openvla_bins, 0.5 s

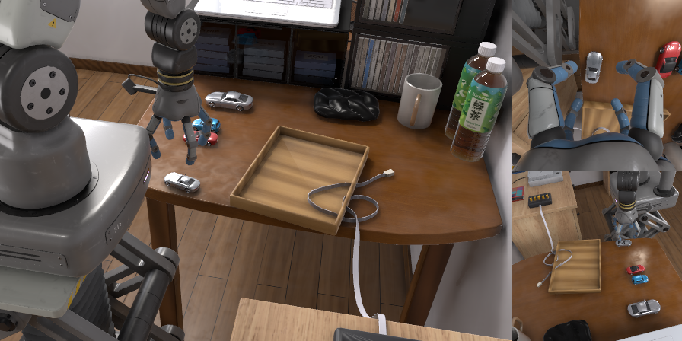R -138 -45 976, -4 79 61, 86 -28 42, 74, tips 0 -44 123, 43 0 123, 0 43 123, -43 0 123. Camera 1366, 4 -79 -61

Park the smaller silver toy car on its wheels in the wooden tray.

128 147 134 127 150 145 138 128 133 129 129 128 129 128 129 129 127 128 129
